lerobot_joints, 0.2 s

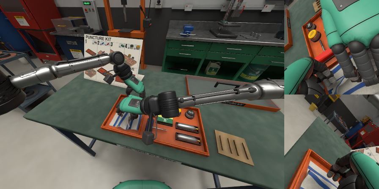R joints 107 40 -110 129 41 -31 46, 398 70 904, 23 23 -95, 32 90 30, 26, tips 15 27 124, 21 68 125, 4 68 125, -13 67 122, -28 68 110. L joints 98 33 -91 88 109 -71 -52, 500 43 896, 4 18 -98, 22 96 19, 23, tips 15 -29 124, 21 -67 125, 4 -68 125, -12 -68 122, -27 -69 109. Torso joints 211. Base. Head 0 34. Camera 160 0 1263, 72 0 -69, 0 -100 0
{"right_j1.pos": 106.8, "right_j2.pos": 40.5, "right_j3.pos": -109.5, "right_j4.pos": 129.5, "right_j5.pos": 40.6, "right_j6.pos": -31.0, "right_j7.pos": 46.1, "right_grip.pos": 27, "right_thumb_x.pos": 14.9, "right_thumb_y.pos": 27.3, "right_thumb_z.pos": 124.2, "right_index_x.pos": 20.7, "right_index_y.pos": 67.6, "right_index_z.pos": 125.2, "right_middle_x.pos": 3.9, "right_middle_y.pos": 68.4, "right_middle_z.pos": 125.2, "right_ring_x.pos": -12.8, "right_ring_y.pos": 66.6, "right_ring_z.pos": 121.7, "right_little_x.pos": -28.0, "right_little_y.pos": 68.5, "right_little_z.pos": 109.6, "left_j1.pos": 98.0, "left_j2.pos": 33.3, "left_j3.pos": -91.2, "left_j4.pos": 88.3, "left_j5.pos": 109.3, "left_j6.pos": -70.9, "left_j7.pos": -51.7, "left_grip.pos": 24, "left_thumb_x.pos": 15.1, "left_thumb_y.pos": -29.3, "left_thumb_z.pos": 123.6, "left_index_x.pos": 20.8, "left_index_y.pos": -66.7, "left_index_z.pos": 124.9, "left_middle_x.pos": 3.9, "left_middle_y.pos": -68.0, "left_middle_z.pos": 124.9, "left_ring_x.pos": -12.3, "left_ring_y.pos": -67.6, "left_ring_z.pos": 121.5, "left_little_x.pos": -27.2, "left_little_y.pos": -69.4, "left_little_z.pos": 109.1, "t1.pos": 210.8, "forward.pos": 0.0, "left.pos": 0.0, "turn_left.pos": 0.0, "pan.pos": 0.1, "tilt.pos": 34.4}

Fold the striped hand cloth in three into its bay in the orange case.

{"right_j1.pos": 98.4, "right_j2.pos": 43.0, "right_j3.pos": -105.8, "right_j4.pos": 129.9, "right_j5.pos": 29.1, "right_j6.pos": -29.1, "right_j7.pos": 50.0, "right_grip.pos": 28, "right_thumb_x.pos": 14.9, "right_thumb_y.pos": 25.8, "right_thumb_z.pos": 124.7, "right_index_x.pos": 20.7, "right_index_y.pos": 68.4, "right_index_z.pos": 125.2, "right_middle_x.pos": 3.9, "right_middle_y.pos": 67.2, "right_middle_z.pos": 125.2, "right_ring_x.pos": -12.8, "right_ring_y.pos": 68.4, "right_ring_z.pos": 121.7, "right_little_x.pos": -28.0, "right_little_y.pos": 70.2, "right_little_z.pos": 109.5, "left_j1.pos": 99.2, "left_j2.pos": 32.6, "left_j3.pos": -92.4, "left_j4.pos": 88.5, "left_j5.pos": 107.1, "left_j6.pos": -72.2, "left_j7.pos": -50.1, "left_grip.pos": 27, "left_thumb_x.pos": 15.4, "left_thumb_y.pos": -26.5, "left_thumb_z.pos": 125.1, "left_index_x.pos": 20.8, "left_index_y.pos": -67.8, "left_index_z.pos": 125.7, "left_middle_x.pos": 3.9, "left_middle_y.pos": -67.0, "left_middle_z.pos": 125.6, "left_ring_x.pos": -12.9, "left_ring_y.pos": -68.2, "left_ring_z.pos": 121.5, "left_little_x.pos": -27.7, "left_little_y.pos": -70.1, "left_little_z.pos": 109.1, "t1.pos": 210.8, "forward.pos": 0.0, "left.pos": 0.2, "turn_left.pos": 0.0, "pan.pos": 0.1, "tilt.pos": 34.2}
